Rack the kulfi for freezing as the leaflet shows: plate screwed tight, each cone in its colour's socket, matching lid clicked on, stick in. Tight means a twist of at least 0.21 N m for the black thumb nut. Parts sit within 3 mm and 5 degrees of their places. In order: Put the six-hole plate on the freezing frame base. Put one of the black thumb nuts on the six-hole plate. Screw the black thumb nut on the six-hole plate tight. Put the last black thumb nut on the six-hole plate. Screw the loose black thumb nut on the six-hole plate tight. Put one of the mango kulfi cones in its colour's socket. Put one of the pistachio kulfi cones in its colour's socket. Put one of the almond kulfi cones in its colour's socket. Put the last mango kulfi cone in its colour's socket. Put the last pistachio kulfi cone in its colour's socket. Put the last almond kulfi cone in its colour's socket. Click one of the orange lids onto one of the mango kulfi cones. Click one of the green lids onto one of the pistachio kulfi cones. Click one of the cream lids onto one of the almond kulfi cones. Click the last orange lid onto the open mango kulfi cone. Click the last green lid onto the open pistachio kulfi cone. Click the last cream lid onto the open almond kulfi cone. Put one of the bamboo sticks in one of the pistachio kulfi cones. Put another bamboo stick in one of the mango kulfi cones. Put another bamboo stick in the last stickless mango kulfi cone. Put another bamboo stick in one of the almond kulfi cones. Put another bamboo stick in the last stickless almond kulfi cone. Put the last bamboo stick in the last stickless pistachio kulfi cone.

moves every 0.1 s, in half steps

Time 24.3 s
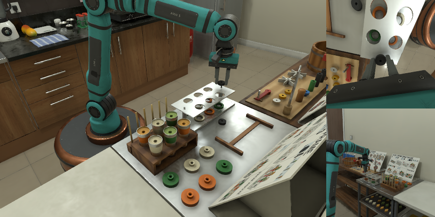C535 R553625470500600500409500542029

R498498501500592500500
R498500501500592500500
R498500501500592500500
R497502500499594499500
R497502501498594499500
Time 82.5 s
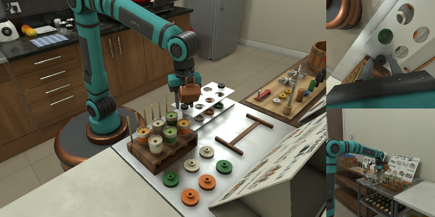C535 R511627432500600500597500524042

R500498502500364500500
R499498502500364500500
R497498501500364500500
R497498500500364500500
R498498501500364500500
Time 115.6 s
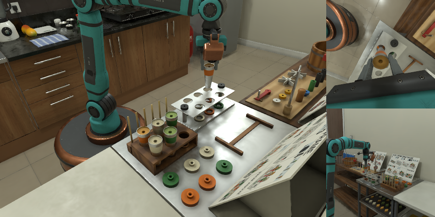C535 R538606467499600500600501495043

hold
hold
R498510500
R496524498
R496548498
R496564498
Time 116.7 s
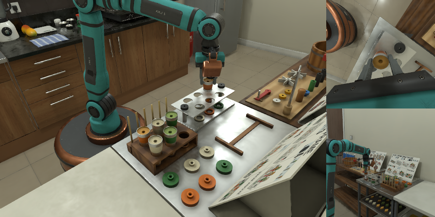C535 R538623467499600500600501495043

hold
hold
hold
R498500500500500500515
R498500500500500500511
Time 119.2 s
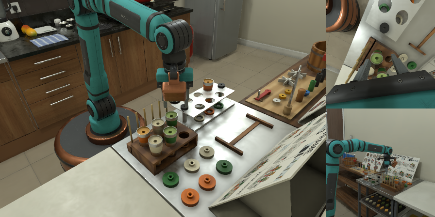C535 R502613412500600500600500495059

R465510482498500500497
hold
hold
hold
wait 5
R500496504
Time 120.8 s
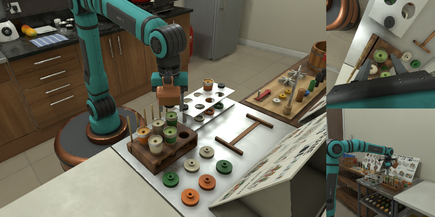C535 R499616410500600500600500495056

R498540502
R498540502
R498532502
R500518502
R500506502500500500460
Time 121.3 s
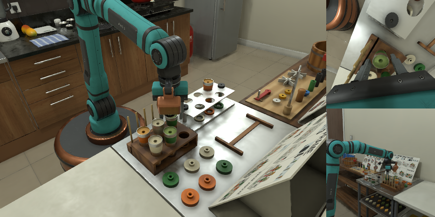C535 R499624410500600500600500495056

R500500502500500500460
R498498502500500500460
R498498502500500500490
R498496502500500500490
R500484502500500500490
R500468502
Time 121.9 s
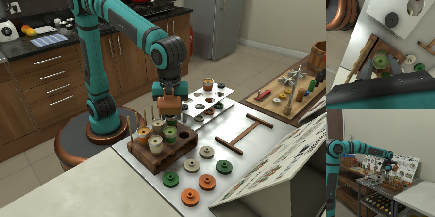C535 R499623410500600500600500495043

R500440504
R500418506
R506402510
R519400521
R546416544
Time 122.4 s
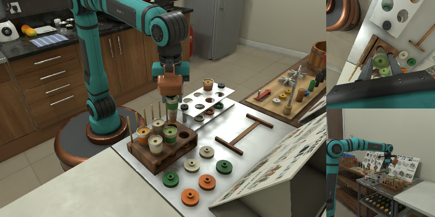C535 R501605412500600500600500495043

R574438570
R597466589
R607486601
R611500605
R611508607
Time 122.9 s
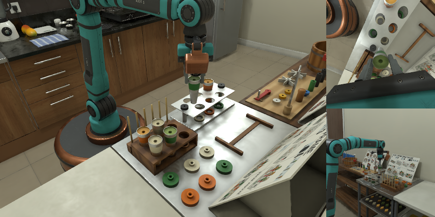C535 R522600431500600499600500495043

R613512607
R611512605
R605514597
R592516586
R567518563
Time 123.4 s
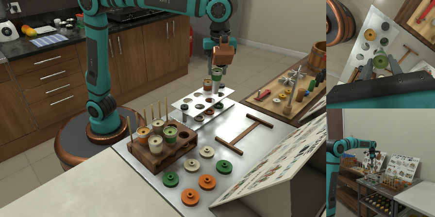C535 R545603452500600500600500495043

R542516542
R519510521
hold
R500500502
hold
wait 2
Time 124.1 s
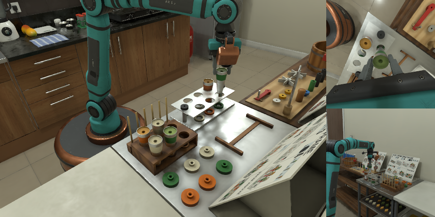C535 R549606456500600500600500495043

hold
R498496498
hold
hold
R498498500
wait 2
R498508500
R498524500
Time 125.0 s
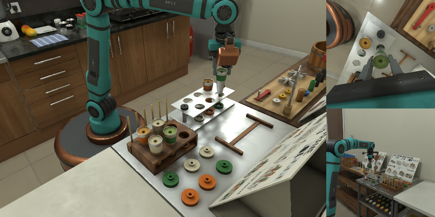C535 R549606455500600500600500495043

R498548500
R498564502
R498566502
R498558502
R498542500
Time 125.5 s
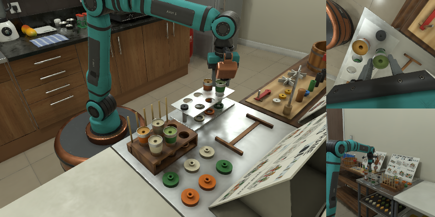C535 R549620455500600500600500495043

R498530500
R498516500
hold
hold
hold
R498498500500500500514
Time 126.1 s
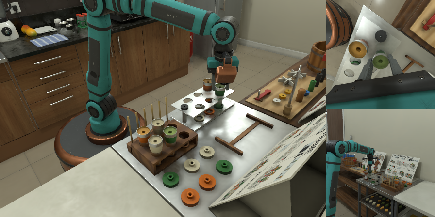C535 R549623455500600500600500495043

R498498500500500500511
hold
hold
R498492500
R498480500
R496464496
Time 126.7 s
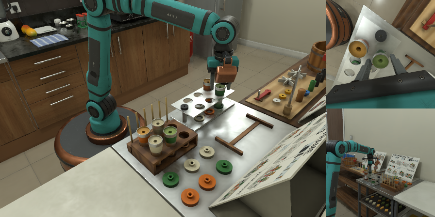C535 R549622455500600500600500495054

R492448490
R480442469
R465448438
R449462408500500500504
R438478389
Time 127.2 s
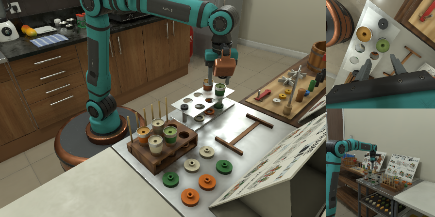C535 R544612446500600500600500495054

R430490381
R422496382500500500497
R412498386
R401500395
R391500407
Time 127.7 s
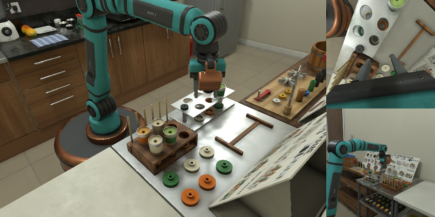C535 R527611421501600501600499495055

R382500420498500502500
R374500430
R371502438
R375504448498500502504
R386506456
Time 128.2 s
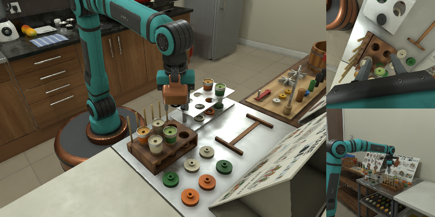C535 R501612405500600501600500495055

R408510467
R437514477498500500497
R463510488
hold
hold
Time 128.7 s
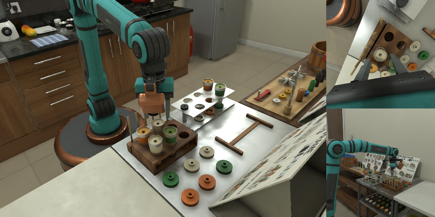C535 R488614400500600500600500495056

R498498502
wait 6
R500498504
hold
hold
R500496504
hold
hold
hold
R500508502
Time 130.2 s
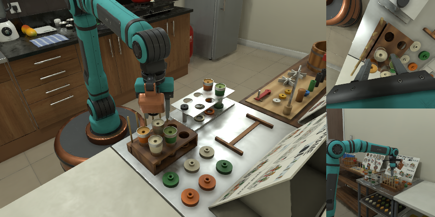C535 R488614400500600500600500495056

R500518502
R500532504
R500540504
R498540504
R498532502
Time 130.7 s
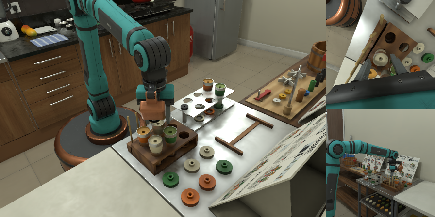C535 R488621400500600500600500495056

R498516502500500500500
R498506502500500500460
R500500502500500500460
R500498502500500500460
R500498502500500500490
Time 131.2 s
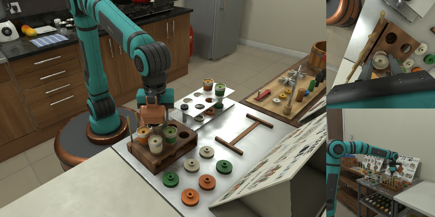C535 R488624400500600500600500495042

R500496504500500500490
R500486504500500500490
R500470504
R498444502
R500424502
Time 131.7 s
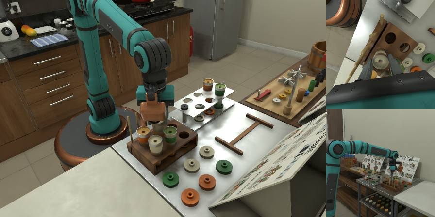C535 R488620400500600500600500495043

R506414506
R517416513
R546430532
R577444550
R602464567
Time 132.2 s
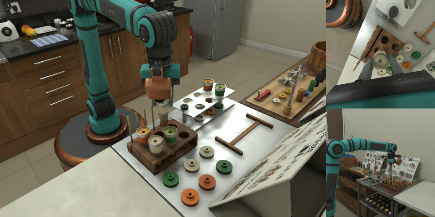C535 R494604404500600500600500495043

R612478576
R609486589
R601488601
R584488616
R569490629
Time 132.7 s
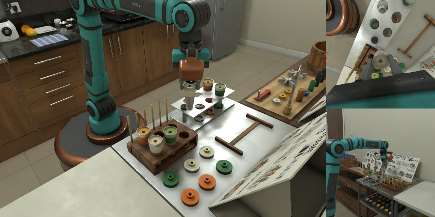C535 R517601423499600500600501495043

R551492638
R539496640
R529506629
R520516609
R512526573
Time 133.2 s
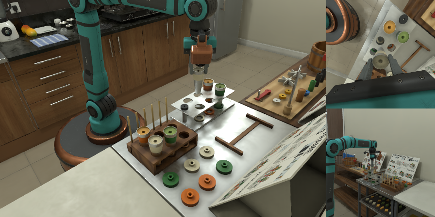C535 R526601451499600500600501495043

R506528544
hold
R498508506
hold
hold
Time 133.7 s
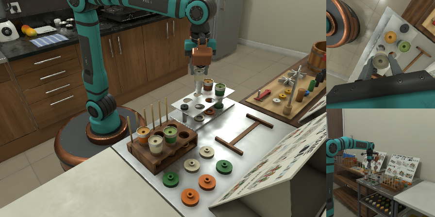C535 R527605456500600500600500495043

R498498502
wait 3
R498498500
hold
hold
R498510500
R498524500
R498548500
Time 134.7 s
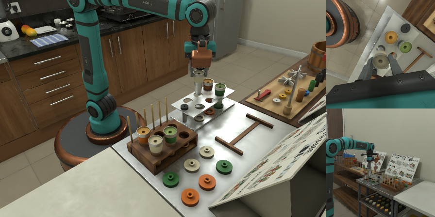C535 R527608456500600500600500495043

R498564500
R498568500
R498560500
R498544500
R496530502
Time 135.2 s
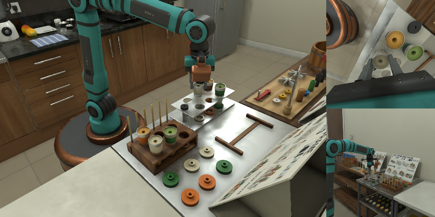C535 R527622456499600500600501495043

R498514500
hold
R498500500
hold
hold
R498498500
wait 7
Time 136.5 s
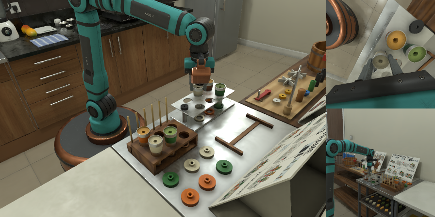C535 R527623456500600500600500495043

R498498500500500500514
R498498500500500500511
hold
hold
R498494502
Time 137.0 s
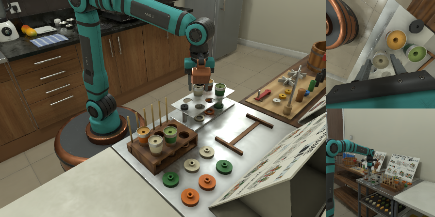C535 R527623456500600500600500495054

R498486502
R498474500
R496464494
R493458482
R484462453
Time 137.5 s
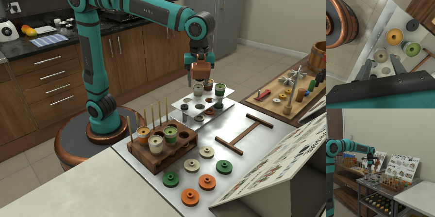C535 R526617454500600500600500495054

R474470423
R465480394
R458486374
R449492366
R441494367498500500505
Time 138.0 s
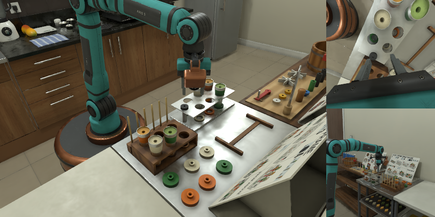C535 R518614430500600501600500495054

R427494374
R416494380498500500496
R402494389
R393492399
R385494410
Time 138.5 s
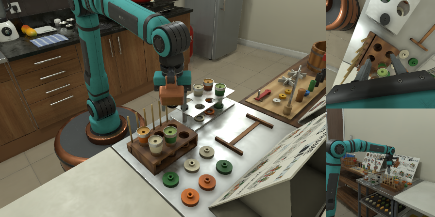C535 R499613405500600501600500495055

R382496418
R388500428
R403502441
R430506458498500502504
R455508474
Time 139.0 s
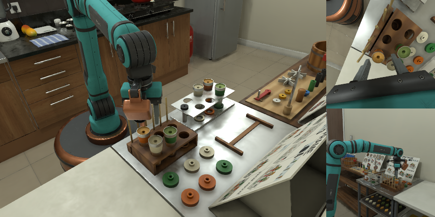C535 R478613391500600501600500495059

R477506489498500500497
R490502499
hold
R498498502
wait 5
R500496504
hold
hold
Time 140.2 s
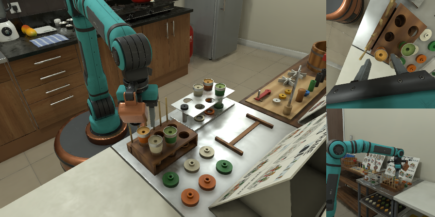C535 R476614390500600500600500495056

hold
R500508504
R500518504
R502534504
R502540502
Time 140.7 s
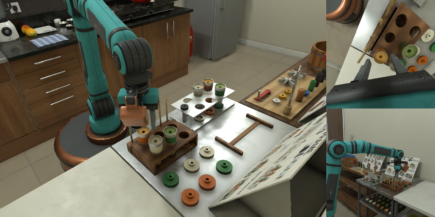C535 R476618390500600500600500495056

R500540502
R498532502
R498520502
R500506502500500500460
R500500502500500500460
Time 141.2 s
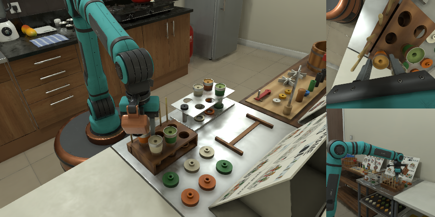C535 R476624390500600500600500495043

R500498502500500500460
R500498502500500500490
R500496502500500500490
R500484502500500500490
R498466502
R498438504
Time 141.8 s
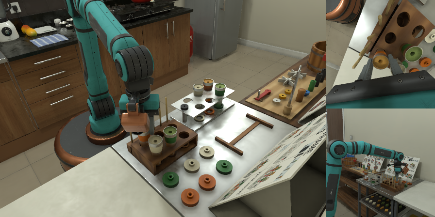C535 R477621390500600500600500495043

R500418506
R511410513
R525416525
R553432549
R580450574
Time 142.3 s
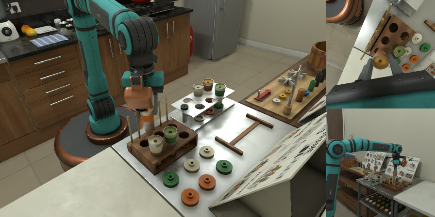C535 R482605395500600500600500495043

R601466595
R612480602500500500500
R614488606
R614490606
R614490606
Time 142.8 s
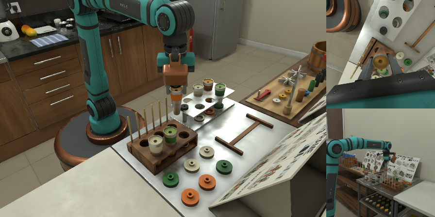C535 R506601417499600500600501495043

R616492606
R616494608
R614498606
R605506599
R593516585
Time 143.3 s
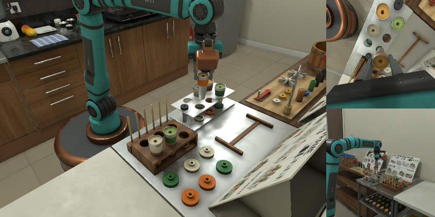C535 R530601439499600500600501495043

R565524561
R538528536
R515520515
R504510506
hold
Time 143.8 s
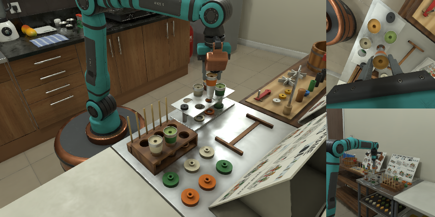C535 R537606445500600500600500495043

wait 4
R498496500
R496496498
hold
R498498500
hold
hold
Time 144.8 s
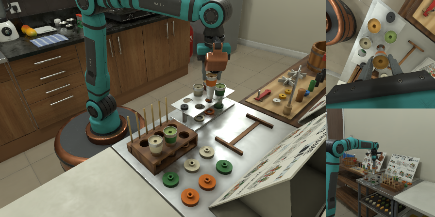C535 R537606445500600500600500495043

R498510502
R500524502
R500546502
R500562502
R500566502
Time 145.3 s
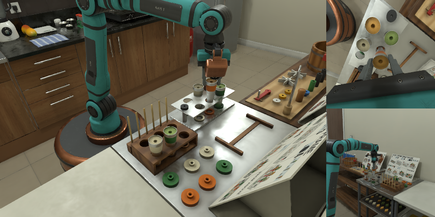C535 R538613445500600500600500495043

R498558502
R498542502
R498528500
R498516502
hold
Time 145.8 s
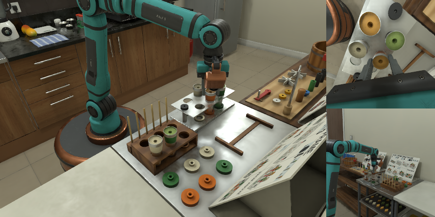C535 R538623445500600500600500495043

hold
hold
R498498500500500500514
R498498500500500500511
hold
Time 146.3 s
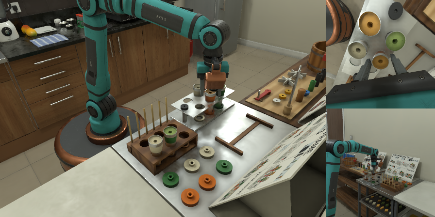C535 R538623445500600500600500495054

hold
R498494500
R498484502
R498470500
R494452492
R483442479500500500504
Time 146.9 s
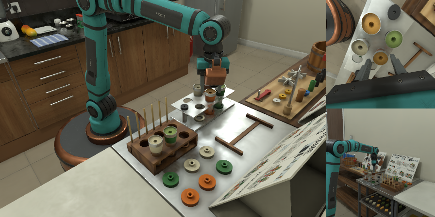C535 R537618444500600500600500495055

R459446448
R438458417500500500497
R420476392
R412488378
R409496375
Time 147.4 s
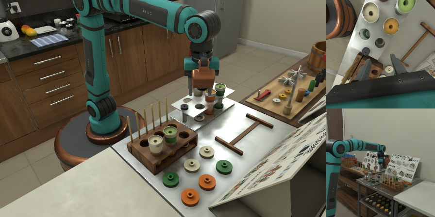C535 R523611424500600501600500495055

R407500375
R407502375
R407502377498500500504
R414506382
R424510396498500500497
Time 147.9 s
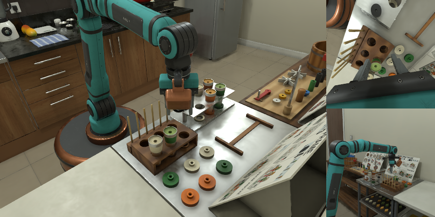C535 R504612398501600501600499495059

R442512423
R461512452
R481508477
hold
hold
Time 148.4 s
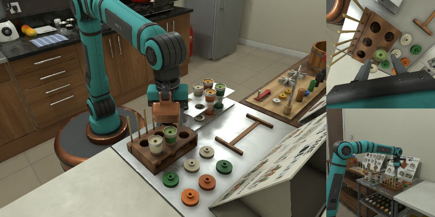C535 R497614389500600500600500495056

R500498502
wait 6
R500496504
hold
hold
hold
R500508504
R500518504
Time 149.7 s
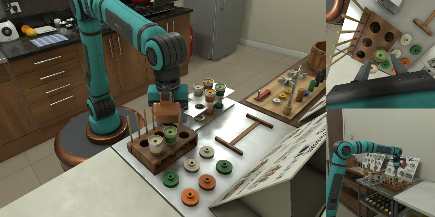C535 R498615389500600500600500495056

R500532504
R498540502
R498540502
R498532502
hold
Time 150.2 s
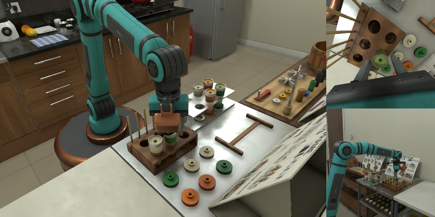C535 R498623389500600500600500495056

R500506504500500500460
R500498502500500500460
R500498502500500500460
R500498502500500500490
R500496502500500500490
R500486502500500500490
